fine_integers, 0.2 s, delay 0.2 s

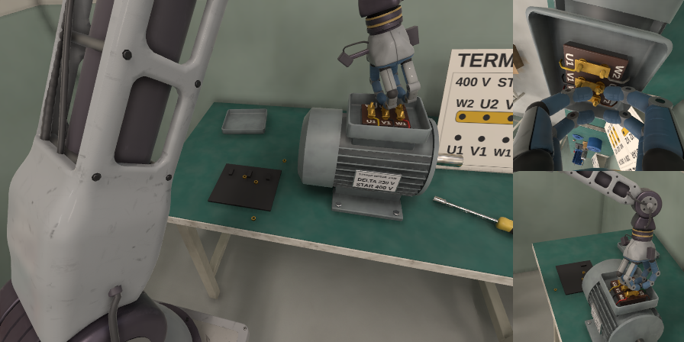R 838 -345 233, -12 -34 -93, 96 20 -20, 13, tips 18 -15 131, 18 15 130, -18 14 130, -18 -14 130. Base. Camera 275 -214 535, 70 23 -68, 25 -96 -7
83754,-34488,23278,18434,23373,-5262,1349,1821,-1467,13088,1842,1482,13033,-1842,1417,13005,-1842,-1372,13015,0,0,0

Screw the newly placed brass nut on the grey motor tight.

84739,-33840,23050,9911,28184,-3823,1361,1819,-1551,13108,1842,1471,13078,-1842,1437,13017,-1842,-1361,12988,8,4,0
